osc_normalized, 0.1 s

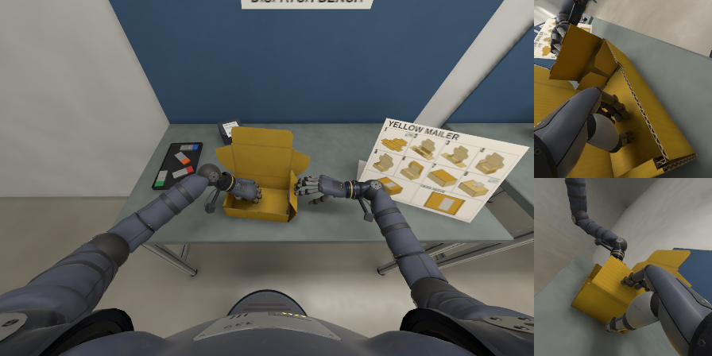R 475 -144 88, 9 70 -71, 9 70 71, 74, tips 15 6 127, 21 93 128, 4 98 125, -13 99 122, -28 98 106. L 507 72 19, 26 -5 -96, 13 99 -1, 23, tips 15 -28 124, 21 -66 125, 4 -65 125, -13 -66 122, -27 -68 109. Base. Head 0 52. Camera 123 0 646, 62 0 -78, 0 -100 0

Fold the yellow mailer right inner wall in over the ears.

[0.013, 0.095, -0.007, -0.065, 0.005, 0.005, 0.21, 0.003, 0.054, -0.016, 0.000, -0.030, 0.004, 0.000, -0.019, 0.000, 0.000, 0.000, 0.000, -0.005, -0.006, 0.006, 0.000, 0.000, 0.000, 0.000, 0.000, 0.000, 0.39, 0.000, 0.000, 0.000, 0.000, 0.000, 0.000, 0.000, 0.000, 0.000, 0.000, 0.000, 0.000, 0.000, 0.000, 0.000, 0.000, 0.000, 0.000, 0.000, 0.000]
